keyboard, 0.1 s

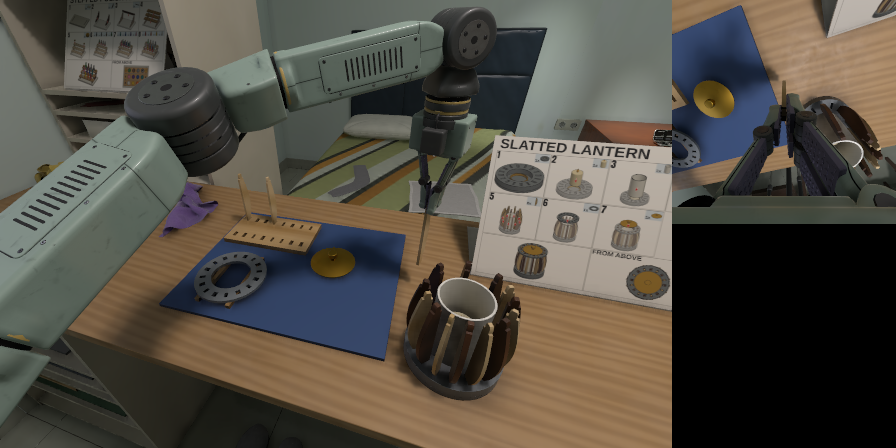R 160 277 473, -1 100 0, 82 0 -57, 5. Base. Camera 1265, -1 57 82, 100 2 0

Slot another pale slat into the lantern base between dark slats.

> d19 f1 s19 e2 x5
